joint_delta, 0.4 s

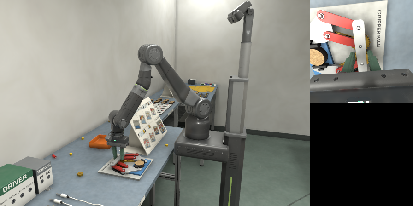R joints -45 52 94 0 35 -45, 437 291 49, 0 0 -100, 100 1 0, 30. Torso joints 534. Base. Camera -122 1335 644, 31 -92 -24, -95 -32 0

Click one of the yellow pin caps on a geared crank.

R512465484496547491509 B500500500
